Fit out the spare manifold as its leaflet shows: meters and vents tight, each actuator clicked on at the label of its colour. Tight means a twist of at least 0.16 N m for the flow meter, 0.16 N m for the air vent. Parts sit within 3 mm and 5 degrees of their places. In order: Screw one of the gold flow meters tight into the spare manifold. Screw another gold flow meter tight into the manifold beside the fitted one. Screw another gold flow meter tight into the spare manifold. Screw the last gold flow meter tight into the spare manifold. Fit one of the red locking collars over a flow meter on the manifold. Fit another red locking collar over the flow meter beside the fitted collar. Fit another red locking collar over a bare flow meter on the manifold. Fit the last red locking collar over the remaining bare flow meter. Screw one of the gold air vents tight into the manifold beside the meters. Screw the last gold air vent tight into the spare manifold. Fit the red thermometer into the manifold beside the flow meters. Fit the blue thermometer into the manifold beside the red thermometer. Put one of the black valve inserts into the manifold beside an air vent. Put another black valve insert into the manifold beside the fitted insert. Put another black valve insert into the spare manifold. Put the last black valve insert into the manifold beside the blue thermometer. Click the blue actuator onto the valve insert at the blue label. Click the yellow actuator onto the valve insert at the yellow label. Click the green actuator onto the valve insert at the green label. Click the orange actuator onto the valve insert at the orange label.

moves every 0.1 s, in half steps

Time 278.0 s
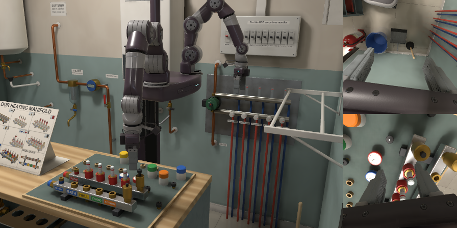C516 R472632522500600499513499401056e477512551 L600594679500600500550500587094e564478689

R508562603502436501500
R507566577502452501500
R505558551502470501500
R500546528502486501500
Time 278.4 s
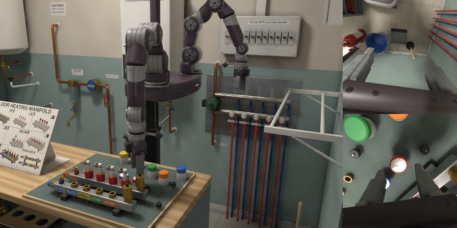C516 R473645536500600500542500409056e476519551 L600594679500600500550500587094e564478689

R500530511500494500500
R500516504
R501506503
hold
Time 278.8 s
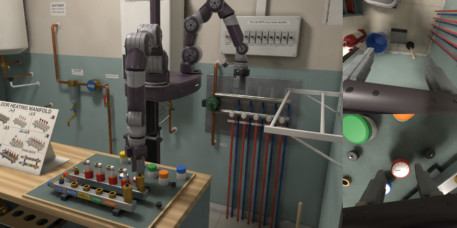C516 R473649536500600500544500410056e476523549 L600594678500600500550500587094e564478689

R499498502
hold
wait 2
R500508500
R500518500
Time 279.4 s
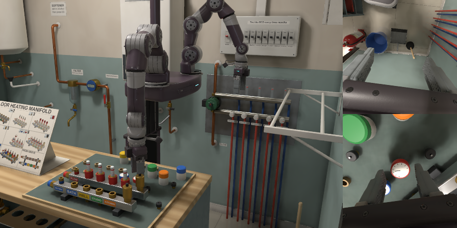C516 R473650536500600500544500410056e475524549 L600594679500600500550500587094e564478689

R499526502
R499526502
R499522502
R499514502498500499460e500516506 Le502500501
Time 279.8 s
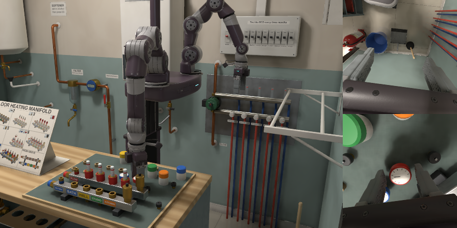C516 R473656536500600500544500410056e475529548 L600594678500600500550500587094e564478689

R499504502498500499460
R500498504500500500460
R500498504500500500490
R500496504500500500490
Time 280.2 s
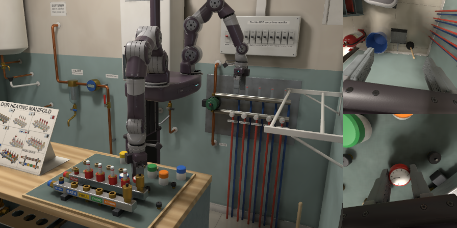C516 R473656536500600500544500410038e475530549 L600594678500600500550500587094e564478689

R501488503500500500490
R501476503
R497454501
R490434503
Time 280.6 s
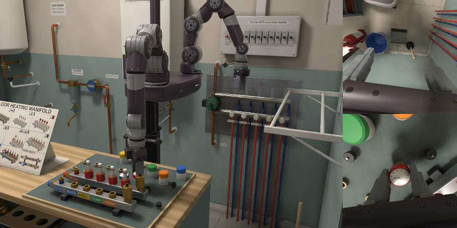C516 R473649536500600500544500410038e475525550 L600594678500600500550500587094e564478689

R465424502
R437422502
R409428504
R390438504
